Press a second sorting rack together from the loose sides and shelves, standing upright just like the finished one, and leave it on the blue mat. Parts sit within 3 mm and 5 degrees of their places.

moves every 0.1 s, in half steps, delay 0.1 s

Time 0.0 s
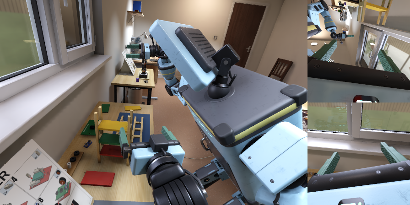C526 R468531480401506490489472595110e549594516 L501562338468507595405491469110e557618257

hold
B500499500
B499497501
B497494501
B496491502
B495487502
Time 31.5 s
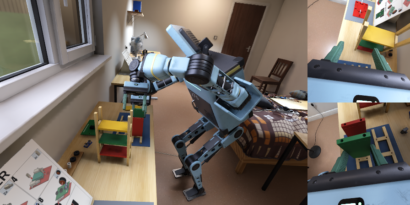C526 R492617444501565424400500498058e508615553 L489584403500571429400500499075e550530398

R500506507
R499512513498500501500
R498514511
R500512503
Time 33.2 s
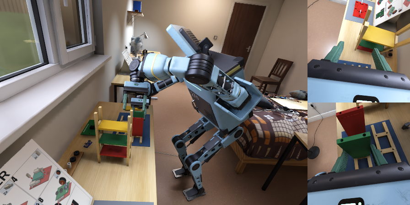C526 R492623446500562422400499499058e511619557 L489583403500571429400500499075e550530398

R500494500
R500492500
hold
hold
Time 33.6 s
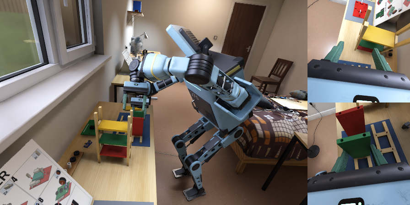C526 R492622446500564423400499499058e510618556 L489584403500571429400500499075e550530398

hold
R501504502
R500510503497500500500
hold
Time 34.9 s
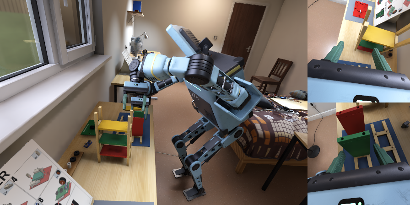C526 R492621449501563423400499499075e510618558 L489584403500571429400500499075e550530398

R492452570508504487500
R488470563512506479500
R487494547517510473500
R484506536521512470500
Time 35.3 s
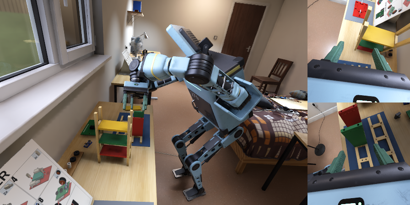C526 R490613462505568427401511503075e508613567 L489583403500571429400500499075e550530398

R485512533521512470500
R483512534522512472500
R483512534522514472500
R483510532523514474500
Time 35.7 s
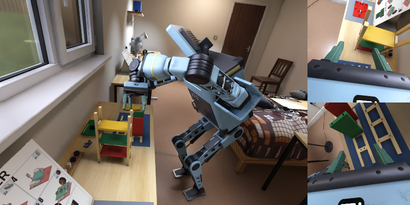C526 R487615470514576437406530515075e506609568 L489584403500571429400500499075e550530398

R483510532524514475497
R485510533525516477497
R485510533527516476500
R485510533525516477500
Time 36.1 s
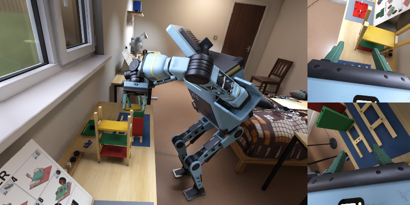C526 R483618477523583449416543533072e504605567 L489584403500571429400500499075e550530398

R485510533526516478500
R483510534528516480500
R485508533528516480500e486468498
R485510533529518482500e484460502
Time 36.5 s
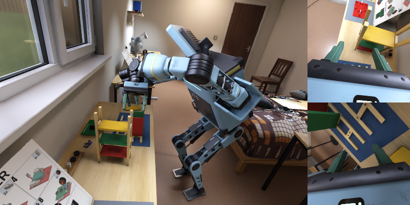C526 R480620484532587462429548551072e502601565 L489584403500571429400500499075e550530398

R483508534530518483500e485456503
R483508534528516485500e486452501
R483508534529516486500e487448502
R483508534531518488500e486452495
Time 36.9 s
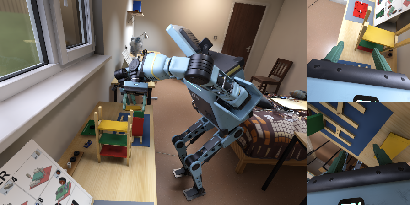C526 R477622491540589477443544570072e498592566 L489583403500571429400500499075e550530398

R483508534531518488500e487456489
R483508534532518489500e489454488
R483508534532518489500e489454485
R483506534533518491500e490456480
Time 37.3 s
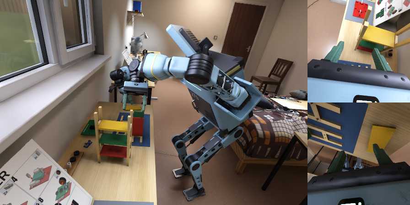C526 R473624499546589492457530585072e496582564 L489584403500571429400500499075e550530398

R483506534534516493497e492460476
R483506534533516494500e493462473
R483506532531516495500e495466469
R486504525525512497500e497478475
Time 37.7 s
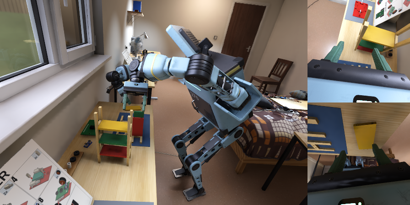C526 R469625506551586507470510595069e494573560 L489583403500571429400500499075e550530398

R492504516516508498500e497486482
R497504510509504499500
hold
hold
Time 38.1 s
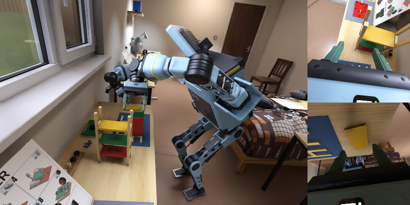C526 R468625510553584513476500597069e494569556 L489583403500571429400500499075e550530398

R500500500
R504506502
R526534508
R545564514
R542568514
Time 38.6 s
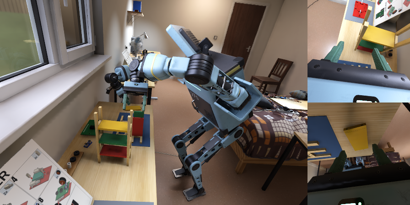C526 R470628510553584513475500597069e494570558 L489584403500571429400500499075e550530398

R525554507
R511530502
R503510500
hold
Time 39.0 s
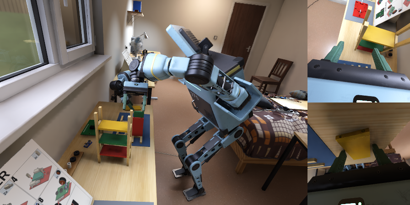C526 R476640512553584513476500597069e495576563 L489584403500571429400500499075e550530398

R500500500500500500460
R500500500500500500460
R500500500500500500460
R500500500500500500490
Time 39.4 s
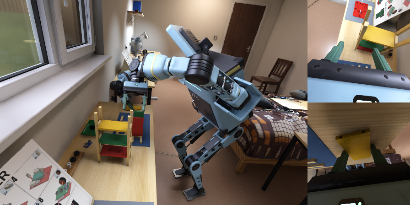C526 R476640512553584513476500597059e495576563 L489584403500571429400500499075e550530398

R500500500500500500490
R500500500500500500490
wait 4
R500476500
R500448500
R501420494494498502500
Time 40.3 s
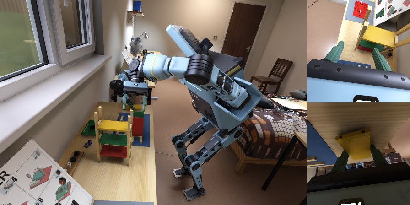C526 R476637512553584513476500597058e495575563 L489584403500571429400500499075e550530398

R503408488487494502500
R508420480477490502500
R511446475470486502500
R511466470466484505500e505484521
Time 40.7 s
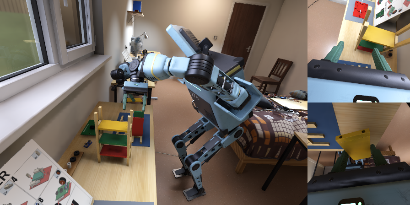C526 R478620509551586505470512595058e495568567 L489583403500571429400500499075e550530398

R509472469467484506500e506492523
R511476470466484507500e505498521
R511478470467484509500e508502524
R511476470467484512500
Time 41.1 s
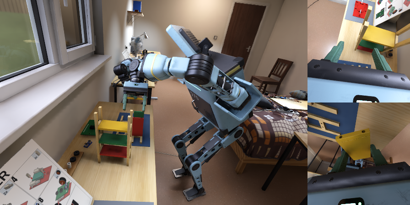C526 R480614502546588489457533584058e497566572 L489583403500571429400500499075e550530398

R511480470468484513500
R509480471469484515500
R509482471470484517500
R511486470470484517500
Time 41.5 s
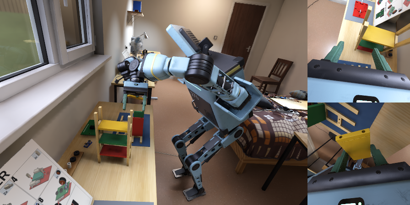C526 R482609496539589474443545569058e498567577 L489584403500571429400500499075e550530398

R511488470471484518500
R511490470470484519500
R511492470470484519500
R509496471471484518500
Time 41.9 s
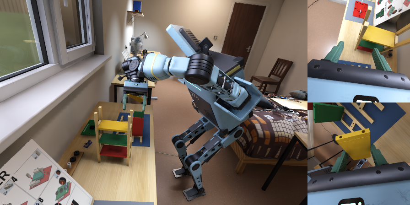C526 R484607489530586459429549551058e500569581 L489584403500571429400500499075e550530398

R511496470472484520500
R511500470471484521500
R511502470471484521500
R509506471472486523500
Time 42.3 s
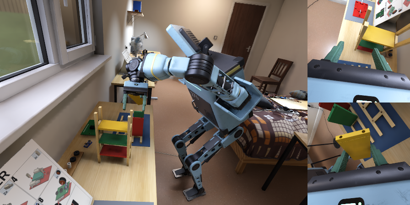C526 R486606483523580445416545531058e501572584 L489584403500571429400500499075e550530398

R509508471473486524500e508516514
R511510470473486524500
R512510472476488525500
R510510473475490528500
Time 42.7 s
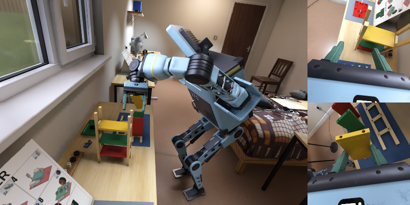C526 R489608476516571432407533513058e503576587 L489584403500571429400500499075e550530398

R510512473477490529500
R510512473478490531500
R509512471479492530500
R509522464482494526500
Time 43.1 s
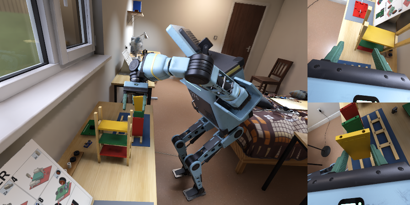C526 R491611471506562422401512502058e504581589 L489584403500571429400500499075e550530398

R508532457486494522500
R505530462492496513500
R501522474
R500512490e496500491
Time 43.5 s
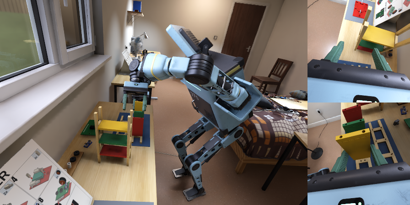C526 R492616462501555417400499498058e504587585 L489584403500571429400500499075e550530398

R500504497
hold
hold
R499506508
R501512514
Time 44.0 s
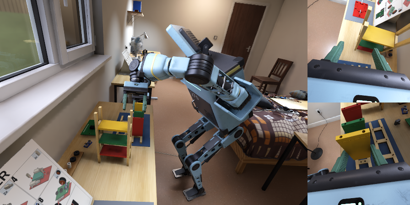C526 R492617462501555417400499498058e503587583 L489584403500571429400500499075e550530398

R501514512498500501500
R501512504
R500510500
R499510498
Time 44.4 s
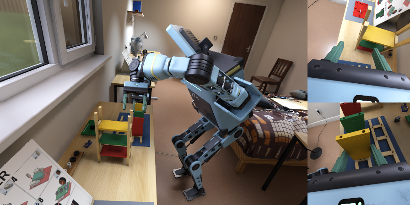C526 R492620464501555416400499498058e504588586 L489584403500571429400500499075e550530398

R500512500
R500514500
R500520500
R500526500
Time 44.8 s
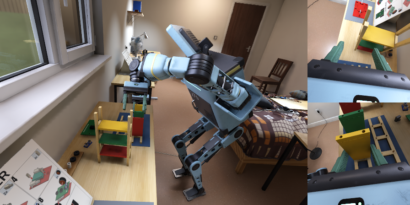C526 R492622464501554416400499498058e505589586 L489583403500571429400500499075e550530398

R500530500
R500532500
R500532503
hold
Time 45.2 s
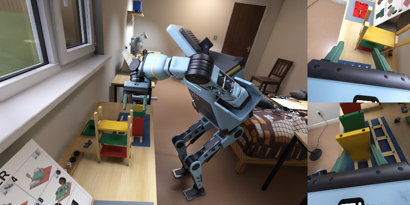C526 R492622463501552415400498498058e505590586 L489583403500571429400500499075e550530398

R500526503
R500520503
R500512503
R500508503
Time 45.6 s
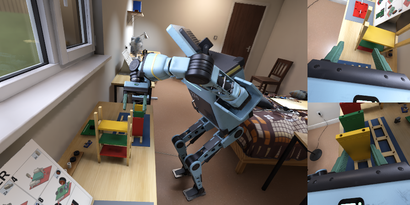C526 R492622463501552415400498498058e505590586 L489584403500571429400500499075e550530398

R501506504
hold
hold
hold
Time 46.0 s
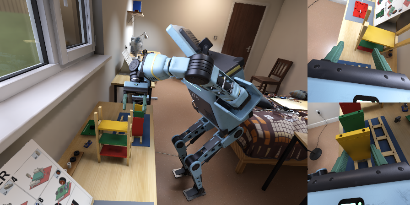C526 R492622463501553415400498498058e505590586 L489583403500571429400500499075e550530398

R500486497500500500500
R501470492497500500500
R501470492
R502488496497500500500
hold
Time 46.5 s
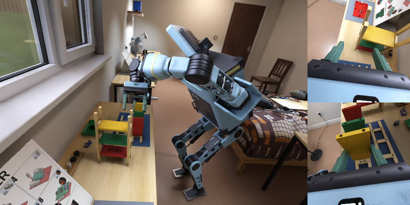C526 R492617462501553415400499498058e504589585 L489583403500571429400500499075e550530398

R500502500
hold
hold
R499508506
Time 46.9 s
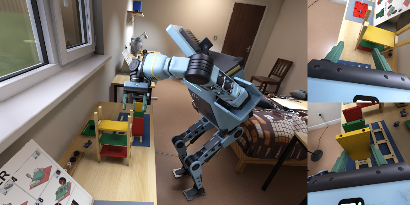C526 R492617462501552414400499498058e504589585 L489583403500571429400500499075e550530398

R500516510e504498509
R500516510
R499512506
R500512500
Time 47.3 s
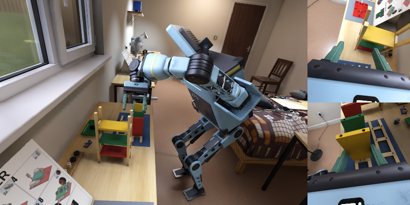C526 R492620464501552414400499498058e505589586 L489583403500571429400500499075e550530398

R499510498
R500512500
R501514502
R500520500
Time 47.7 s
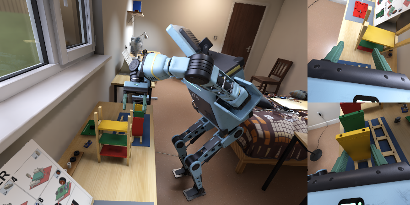C526 R492622464501551414400499498058e505590586 L489583403500571429400500499075e550530398

R500524500
R500524500
R500526500
hold
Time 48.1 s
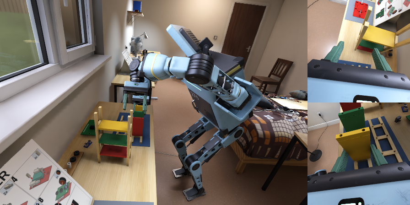C526 R492624464501550414400498498058e506591587 L489583403500571429400500499075e550530398

hold
R500512500
R500506500
R500500500
R500494500
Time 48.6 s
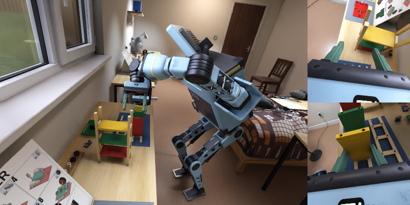C526 R492624463501551414400498498058e506591586 L489584403500571429400500499075e550530398

hold
hold
R500498500
hold
hold
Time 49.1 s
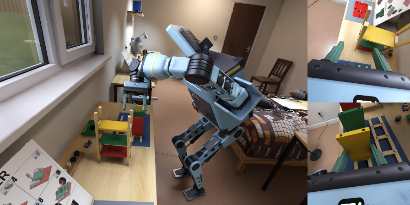C526 R492623463501552415400499498058e505591586 L489583403500571429400500499075e550530398

hold
R500504503497500500500
R500510503
R500508503497500500500
R500504500500500500517
